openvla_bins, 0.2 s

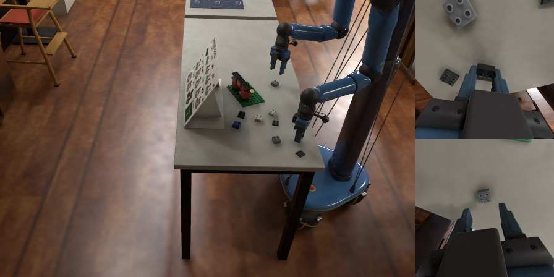R 367 -364 2053, -3 74 67, -66 -52 54, 52. L 415 -6 1766, -3 74 67, 48 -58 66, 31. Base. Camera 1203, 4 -74 -67

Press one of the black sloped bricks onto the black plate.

128 128 128 128 128 128 142 121 104 122 128 128 128 0 128 128 128
